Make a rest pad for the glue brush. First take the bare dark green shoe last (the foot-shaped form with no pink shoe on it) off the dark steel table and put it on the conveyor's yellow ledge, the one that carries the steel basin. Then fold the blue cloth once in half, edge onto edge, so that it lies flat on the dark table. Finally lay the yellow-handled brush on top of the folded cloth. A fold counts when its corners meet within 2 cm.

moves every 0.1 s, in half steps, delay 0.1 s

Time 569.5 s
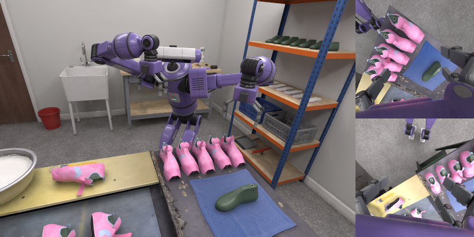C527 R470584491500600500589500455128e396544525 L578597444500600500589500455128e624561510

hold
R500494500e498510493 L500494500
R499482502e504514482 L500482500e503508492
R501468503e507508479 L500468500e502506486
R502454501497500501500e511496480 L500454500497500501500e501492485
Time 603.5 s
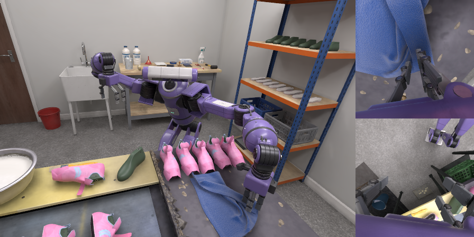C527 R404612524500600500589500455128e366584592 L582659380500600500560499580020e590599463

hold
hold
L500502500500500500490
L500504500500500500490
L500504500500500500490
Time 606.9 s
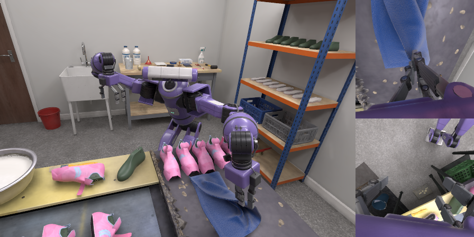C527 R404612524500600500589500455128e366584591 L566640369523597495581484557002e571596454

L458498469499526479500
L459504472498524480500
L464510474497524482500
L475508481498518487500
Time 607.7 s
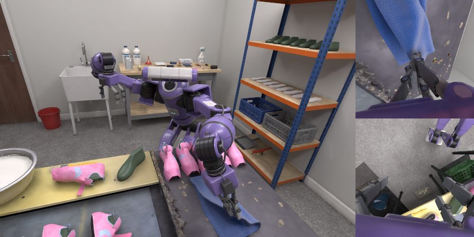C527 R404612524500600500589500455128e366585591 L554641360541590484588466533000e557596449

hold
L498500499497500501500
L493492496492502499500
L490486492486502498500
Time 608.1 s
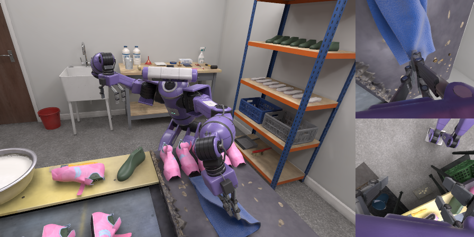C527 R404612524500600500589500455128e366585591 L554641360540590483588467534000e557596449

L484500486489502496500
L481522481
L482534479498500499500
L487532483
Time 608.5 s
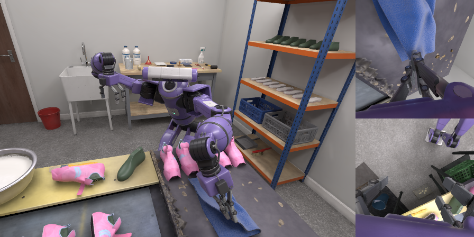C527 R404612524500600500589500455128e366585591 L550643357542588477588468535000e557597449

L494518494
L498504499
L500500500
hold
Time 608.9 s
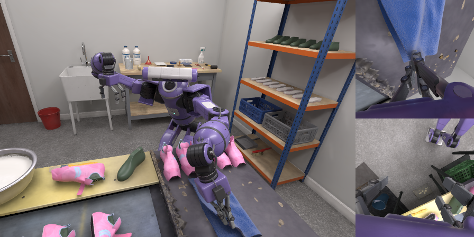C527 R404612524500600500589500455128e366585591 L549646355542588476588468535000e554599448

L499504497
L494514494
L489526488
L486534485
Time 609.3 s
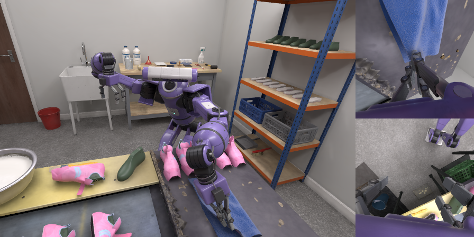C527 R404612524500600500589500455128e366585591 L548648354541588476588468535000e553600448

L486536485
L489534488
L494526494500500500530
L497514497
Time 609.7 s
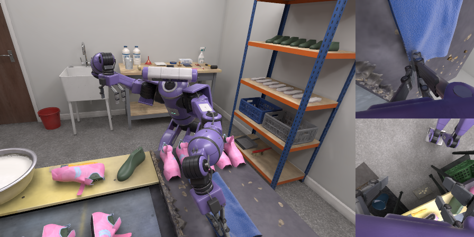C527 R404612524500600500589500455128e366585591 L546656351542588476588468535000e547604446

hold
hold
hold
hold
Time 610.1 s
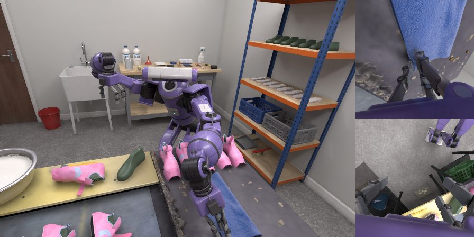C527 R404612524500600500589500455128e366585591 L545657351542588476588468535022e546605446

hold
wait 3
L493478502502506501500
L483454507504514501500
L472436514506520502500e515460505
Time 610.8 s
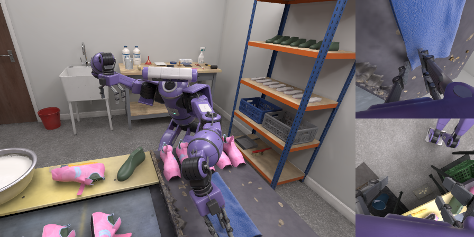C527 R404612524500600500589500455128e366585591 L545655351541588476589468533030e546604446

L462430521510524501500e508454509
L444430530510526501500e506460506
L430438540510528501500
L422444546511530504500
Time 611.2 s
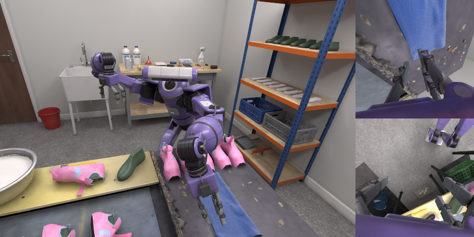C527 R404612524500600500589500455128e366584591 L536641356536590474593467515030e549596448

L417452548511530504500
L412462551511530504500
L409472552512530502526e483484501
L407482553512530502500e479482501
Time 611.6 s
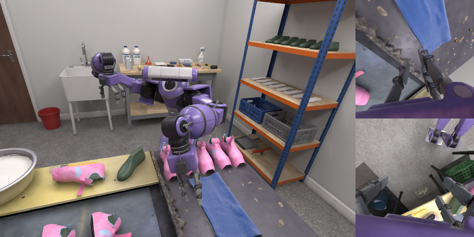C527 R404612524500600500589500455128e366584591 L518630366528592474595469491030e550591449

L406490555511530504500
L406496555511528504500
L406500555512528502500
L404502555512530502500
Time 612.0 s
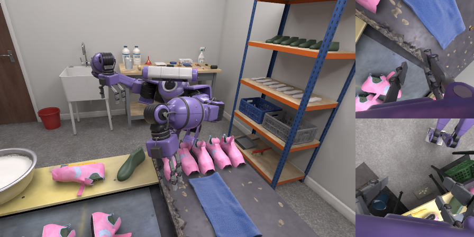C527 R404612524500600500589500455128e366584591 L498627378520595476591472468051e545588449

L405502553511530504500e460496500
L406502555511530504500
L406500555511530504500
L404500555511530504500
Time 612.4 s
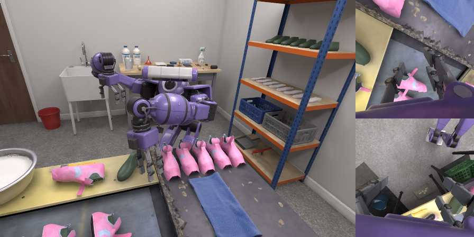C527 R404612524500600500589500455128e366584591 L477627390514597480581477446056e536588448

L407500553511530504500
L406500555511530504500e439498507
L408500556511530504500e434494510
L406500555509530503500e432498514
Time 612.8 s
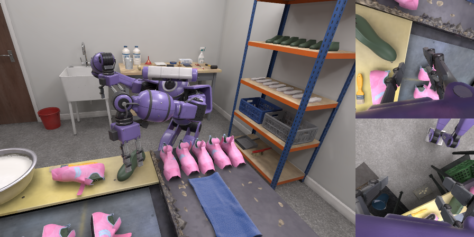C527 R404612524500600500589500455128e366584591 L456627402507599486567484427056e523588449

L406502555509530503500e429502517
L406500555509530503500e423496523
Re500502500 L409502554509530503500
L409506554509530503500
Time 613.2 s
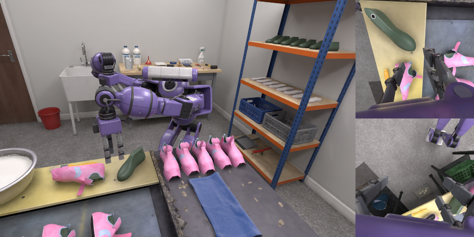C527 R404612524500600500589500455128e366585591 L435627415503600492548492413056e507588453

L407512553509528503500
L411530553508520503500
L412536551504514501500
L422544546
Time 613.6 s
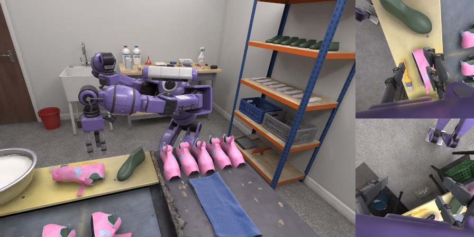C527 R404612524500600500589500455128e366584591 L415630427501600500530499405056e489589462

L432546541
L451540528499500502500
L469528517
L485514506
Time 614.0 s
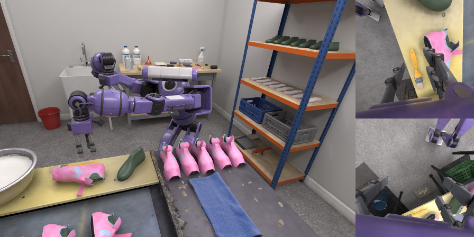C527 R404612524500600500589500455128e366584591 L401640435501600500527500404056e474594472

L495504503
hold
hold
L492518497500500500483
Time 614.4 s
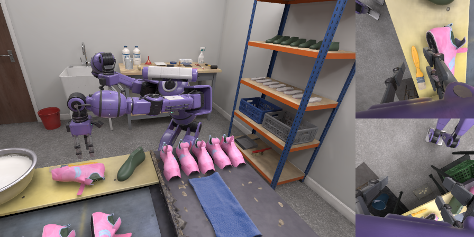C527 R404612524500600500589500455128e366584592 L399642437500600500527500404056e473595473

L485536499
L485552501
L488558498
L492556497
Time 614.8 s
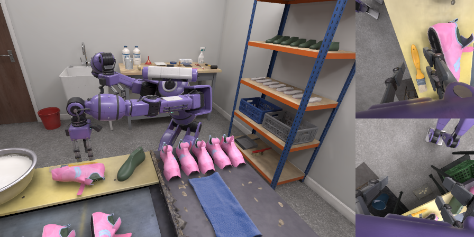C527 R404612524500600500589500455128e366584591 L396649437500600500527500404056e470598475

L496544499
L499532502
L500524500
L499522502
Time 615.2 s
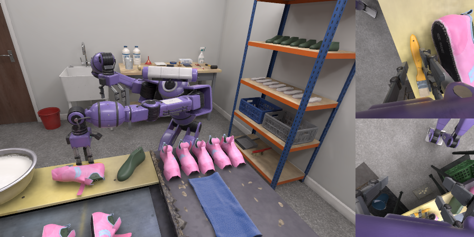C527 R404612524500600500589500455128e366584592 L395658436500600500527500404039e470604475

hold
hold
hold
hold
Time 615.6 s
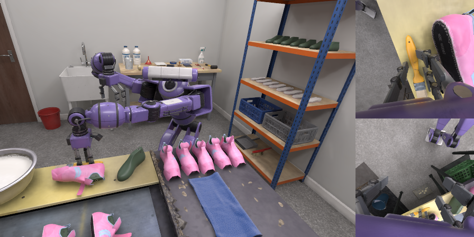C527 R404612524500600500589500455128e366584592 L396660436501600499527499404037e470605475

hold
L500482500
L504462501
L520456504e541474465
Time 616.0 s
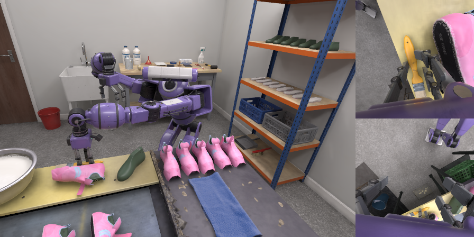C527 R404612524500600500589500455128e366584591 L396659436501600500527500404036e470604474

L537472510
L531506508
L513536504
L501542503
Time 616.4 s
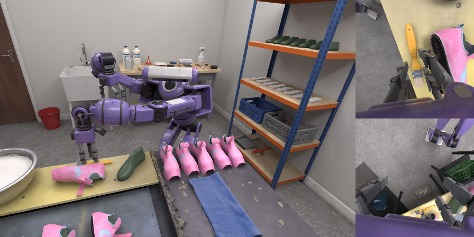C527 R404612524500600500589500455128e366584592 L401654438500600499527499404038e480602466

L500530500
L500514500
hold
hold
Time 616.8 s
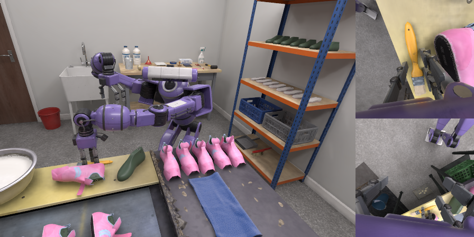C527 R404612524500600500589500455128e366584591 L401660438500600500527500404039e481605465

L500482500500502500500
L506464502
L523452506500504500500
L545458511500506500500
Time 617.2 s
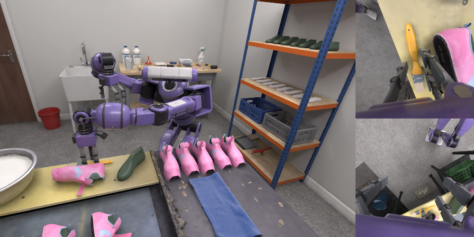C527 R404612524500600500589500455128e366584591 L401656438500600500526500403039e481604464

L555482512e569490457
L555514512503504499500e561504463
L534536507
L509542503
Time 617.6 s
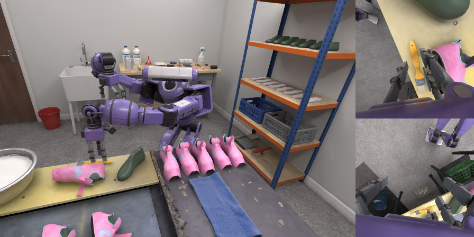C527 R404612524500600500589500455128e366584592 L412652441500600499522499403039e494602456

L501536503
L502526501500500500500
L500512500
L500504500
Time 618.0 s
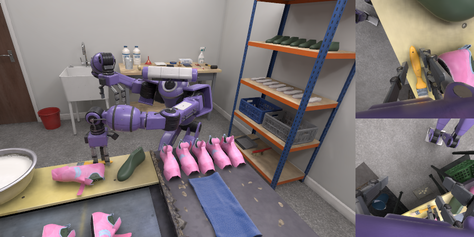C527 R404612524500600500589500455128e366584591 L413660441500600500522500402039e496606455

hold
hold
L500502500500500500461
hold
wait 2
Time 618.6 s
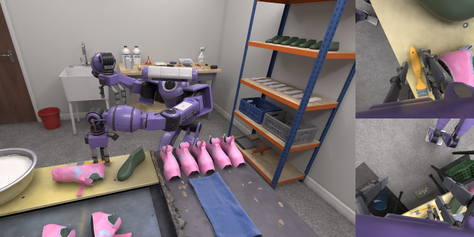C527 R404612524500600500589500455128e366584591 L413660441500600500522500402039e496606455

hold
L500500500
hold
hold
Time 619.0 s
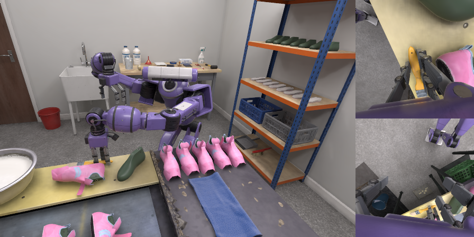C527 R404612524500600500589500455128e366584591 L413660441500600500522500402022e496606455

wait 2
L502478501
L505452504
L512426502
L520410498500498500500e513448500
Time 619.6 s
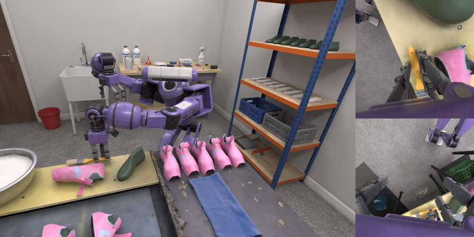C527 R404612524500600500589500455128e366584591 L414654442500600500522500402022e497604455

L535408490500486500500
L550414483500474500500
L568426474503468499500
Re501500498 L578438469501468498500e566458486
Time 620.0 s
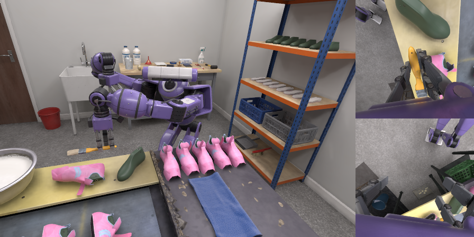C527 R404612524500600500589500455128e366584592 L423634439500600500535500406022e502594454

L589458466500468500500e581456485
L595472466500468500500e592476484
L600486465503466499500e589494485
L600496465503466499500e590498490
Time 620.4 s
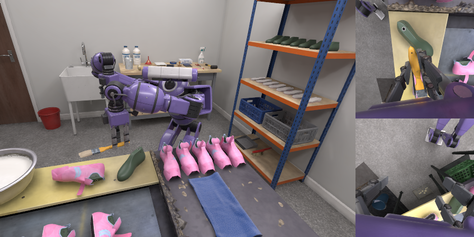C527 R404612524500600500589500455128e366584592 L443625432500600499557500418022e520586450

L601502468503468499500
L601500468500468500500
L601500468500468500500
L601500468501468498500
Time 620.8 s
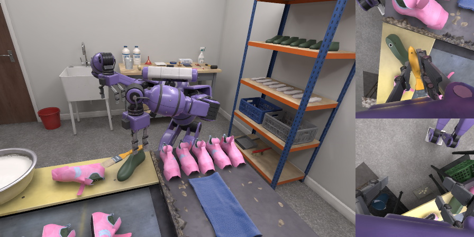C527 R404612524500600500589500455128e366584592 L465625424499600500576500434022e540587449

L600500465501466498500e580496514
L599500467501466498500
L601498468500468500500
L601500468500468500500
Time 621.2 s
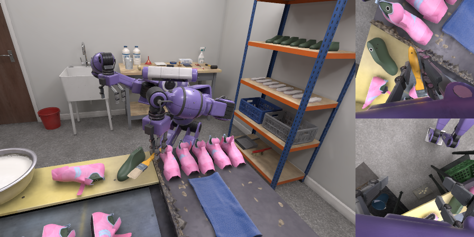C527 R404612524500600500589500455128e366584592 L487625417500600500590500456022e558587451

L601500468501468498500
L599500467501468498500e561498526
L599504467500468500500e558496528
L599510467500468500500
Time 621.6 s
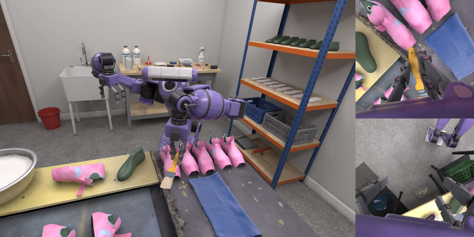C527 R404612524500600500589500455128e366584592 L509626410500600500598500479022e573588456

L599522469499466497500
L594534470499466497500
L587548472500468500500
L580558474500468500500
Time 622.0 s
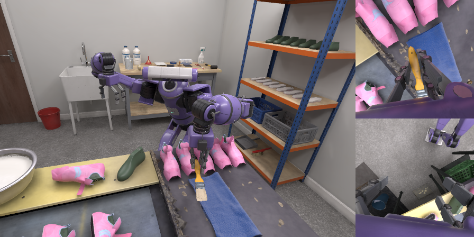C527 R404612524500600500589500455128e366584592 L530631403500600500600500504022e585589462

L569566476498470499500
L557564481498472499500
L540550488498478499500
L526534492500486500500
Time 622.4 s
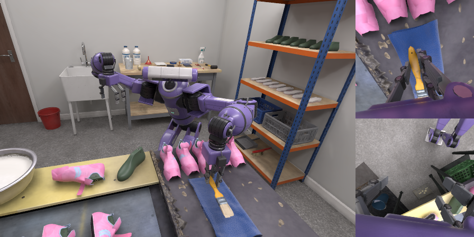C527 R404612524500600500589500455128e366584592 L545645399500600500597500526022e592592467

L514518496
hold
hold
hold
hold
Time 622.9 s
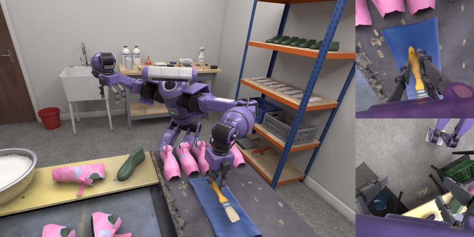C527 R404612524500600500589500455128e366584591 L547649398500600500595500530022e594593468

L500518500
L500536500
L500538500
L500528500
